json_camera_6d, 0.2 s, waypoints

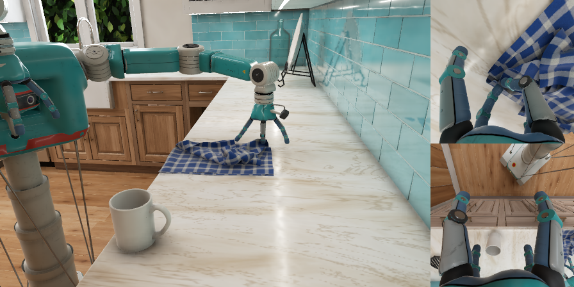R -396 -46 626, 3 93 36, 81 -23 53, 126, tips 0 -73 123, 72 0 123, 0 72 123, -72 0 123. L 154 -10 1022, 3 93 36, -17 36 -92, 0, tips 0 6 119, 76 0 122, 0 -6 119, -84 0 118. Camera 401, -3 -93 -36
{"right": {"position": [-0.396, -0.046, 0.626], "rotation": [-0.583, -0.276, 0.764, 0.812, -0.235, 0.535], "gripper": 0.126, "thumb": [0.000, -0.073, 0.123], "index": [0.072, 0.000, 0.123], "middle": [0.000, 0.072, 0.123], "ring": [-0.072, 0.000, 0.123]}, "left": {"position": [0.154, -0.010, 1.022], "rotation": [0.986, 0.031, -0.166, -0.166, 0.364, -0.916], "gripper": 0.000, "thumb": [0.000, 0.006, 0.119], "index": [0.076, 0.000, 0.122], "middle": [0.000, -0.006, 0.119], "ring": [-0.084, 0.000, 0.118]}}

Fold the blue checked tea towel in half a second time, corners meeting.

{"right": {"position": [-0.396, -0.046, 0.626], "rotation": [-0.583, -0.274, 0.765, 0.812, -0.235, 0.535], "gripper": 0.126, "thumb": [0.000, -0.073, 0.123], "index": [0.072, 0.000, 0.123], "middle": [0.000, 0.072, 0.123], "ring": [-0.072, 0.000, 0.123]}, "left": {"position": [0.155, -0.014, 1.040], "rotation": [0.986, 0.031, -0.166, -0.166, 0.362, -0.917], "gripper": 0.000, "thumb": [0.000, -0.009, 0.109], "index": [0.076, 0.000, 0.121], "middle": [0.000, 0.015, 0.103], "ring": [-0.085, 0.000, 0.118]}}
